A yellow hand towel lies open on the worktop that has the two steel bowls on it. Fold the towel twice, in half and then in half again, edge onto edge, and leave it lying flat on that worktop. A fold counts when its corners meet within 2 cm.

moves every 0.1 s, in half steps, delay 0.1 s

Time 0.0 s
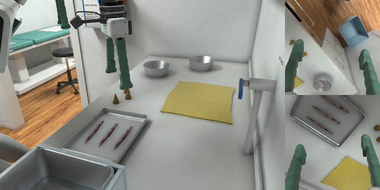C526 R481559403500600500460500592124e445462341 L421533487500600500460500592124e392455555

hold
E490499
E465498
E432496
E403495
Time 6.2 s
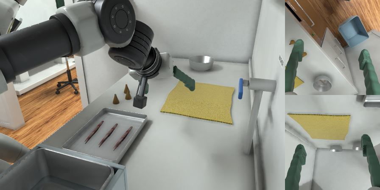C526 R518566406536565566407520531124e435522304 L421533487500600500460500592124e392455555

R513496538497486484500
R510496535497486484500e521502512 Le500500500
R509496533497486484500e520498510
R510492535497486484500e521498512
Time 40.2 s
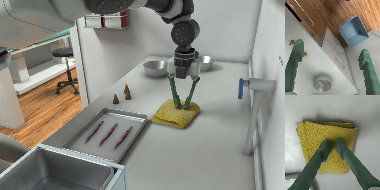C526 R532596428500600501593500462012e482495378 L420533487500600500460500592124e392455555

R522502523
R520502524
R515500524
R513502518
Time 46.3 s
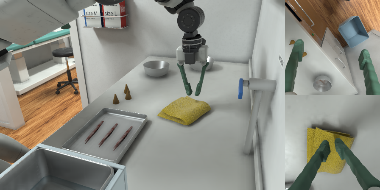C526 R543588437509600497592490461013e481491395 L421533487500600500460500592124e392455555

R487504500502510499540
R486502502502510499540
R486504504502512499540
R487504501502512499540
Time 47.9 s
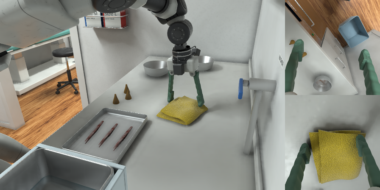C526 R536597439511599498584489447102e483495388 L421533487500600500460500592124e392455555

R488498503
hold
hold
hold
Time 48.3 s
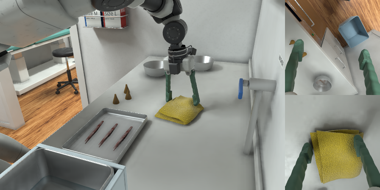C526 R534597439513599497584487447094e483495387 L421533487500600500460500592124e392455555

R496502502500500500490
R491502504497500499490
R488500503496500497490
R488498503498500496490
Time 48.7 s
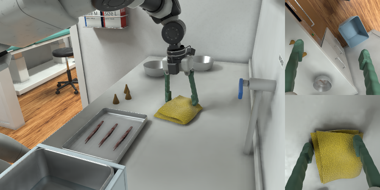C526 R533597440514599496584486447086e483495388 L421533487500600500460500592124e392455555

R488498503499500498490
R490500502499500498490
R493500503499500498490
R496500502500500500494
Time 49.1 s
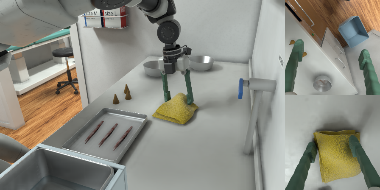C526 R531597440516599495584484448073e482494387 L421533487500600500460500592124e392455555

hold
hold
hold
hold
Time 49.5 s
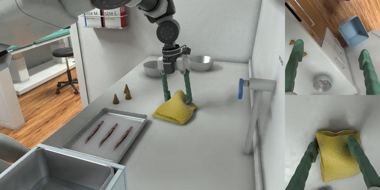C526 R531597441516599495584484448069e482494387 L421533487500600500460500592124e392455555

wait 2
R500498500496500495500
R500496500493500490500
R498496501496500491500
R498498501
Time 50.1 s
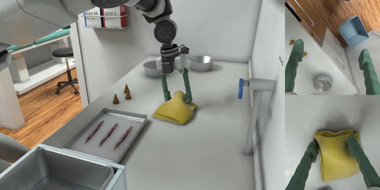C526 R531596441520598492583479448069e482493388 L421533487500600500460500592124e392455555

hold
hold
hold
hold
R496500502501500502511
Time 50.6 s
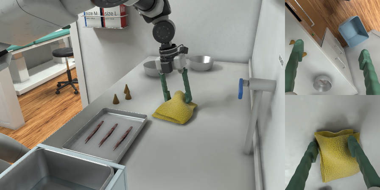C526 R531596441520598492583478448069e482493388 L421533487500600500460500592124e392455555

R494502505500500504522
R492502506503502505500
R490502507502500504527
R489502505502500504500
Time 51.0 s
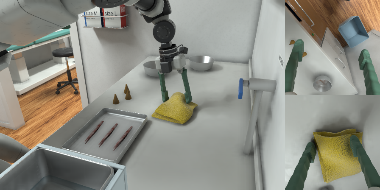C526 R529597441518598493583481448085e482493389 L421533487500600500460500592124e392455555

R490502507502500504500
hold
hold
R500500500
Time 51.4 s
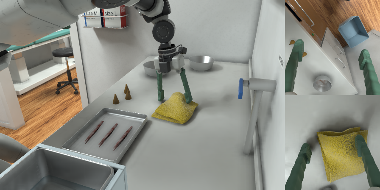C526 R528597443516599494583483447100e482493389 L421533487500600500460500592124e392455555

hold
R500498500
R500490500
R500478500
R502464504
